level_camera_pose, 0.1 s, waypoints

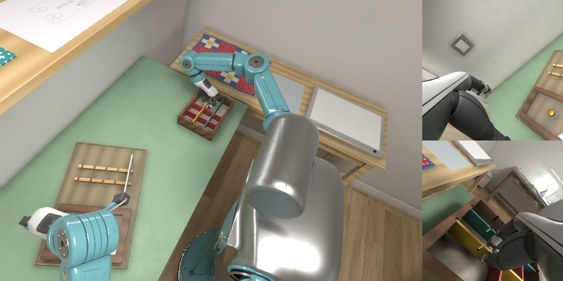R 160 913 835, 3 100 -7, 88 -6 -47, 0, tips 15 40 125, 21 54 126, 5 55 125. L -190 623 154, 0 100 0, 94 0 -34, 96, tips 15 12 123, 21 -106 124, 4 -106 125. Base. Camera 1779, 16 81 56, 98 -19 0
R540728459503600493588494453000t500500500i500500500m500500500 L452656289500600500594500466096t500500500i500500500m500500500 B500500500

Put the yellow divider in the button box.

R540729459504600494587494452000t501512496i499491497m500496498 B500499500
